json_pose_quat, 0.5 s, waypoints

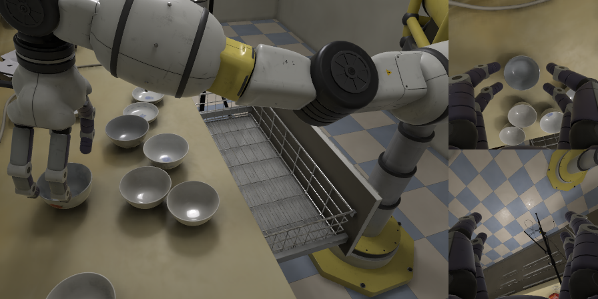R 334 -647 1174, 0 0 -100, 0 100 0, 202, tips 29 -117 235, 29 116 235, -29 116 235, -29 -116 235. L 937 767 987, 15 4 -99, 25 -97 0, 113, tips 29 69 235, 29 -69 235, -29 -69 235, -29 69 235. Camera 525 1184 1492, 13 -74 -66, -97 -24 7
{"right": {"position": [0.334, -0.647, 1.174], "rotation": [0.000, 0.000, 1.000, 0.000], "gripper": 0.202, "thumb": [0.029, -0.117, 0.235], "index": [0.029, 0.116, 0.235], "middle": [-0.029, 0.116, 0.235], "ring": [-0.029, -0.116, 0.235]}, "left": {"position": [0.937, 0.767, 0.987], "rotation": [0.010, -0.989, -0.126, -0.075], "gripper": 0.113, "thumb": [0.029, 0.069, 0.235], "index": [0.029, -0.069, 0.235], "middle": [-0.029, -0.069, 0.235], "ring": [-0.029, 0.069, 0.235]}}

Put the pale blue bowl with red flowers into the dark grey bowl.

{"left": {"position": [0.937, 0.770, 0.947], "rotation": [0.003, -0.989, -0.129, -0.073], "gripper": 0.101, "thumb": [0.029, 0.063, 0.235], "index": [0.029, -0.064, 0.235], "middle": [-0.029, -0.064, 0.235], "ring": [-0.029, 0.064, 0.235]}}
